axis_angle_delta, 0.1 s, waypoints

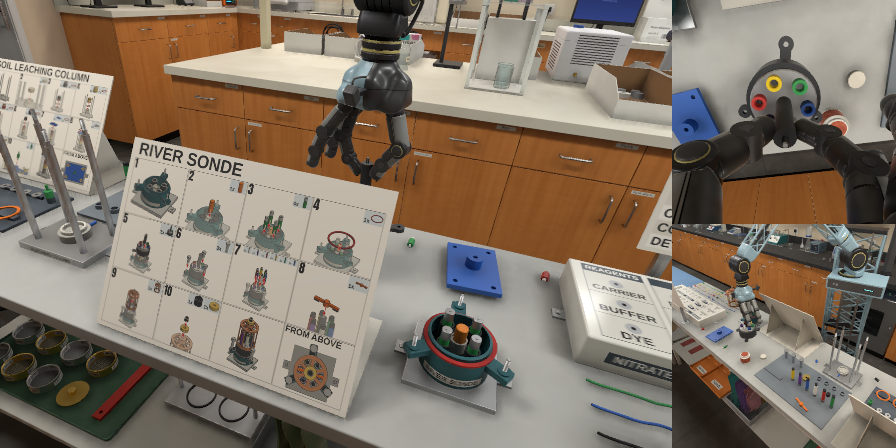R 652 -415 217, 0 1 -100, 43 90 1, 14, tips 0 -19 175, 30 96 176, 0 18 178, -30 95 176. Base. Camera 3 -413 480, 86 6 -51, 11 -99 6

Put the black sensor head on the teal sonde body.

position: -0.3 -2.4 1.4; rotation: 0.01 0.00 -1.00 15.8; gripper: 0.0; thumb: 0.0 2.3 -1.1; index: 0.0 0.1 0.0; middle: 0.0 -3.5 -1.9; ring: 0.0 0.0 0.0
base: 0.0 0.0 0.0
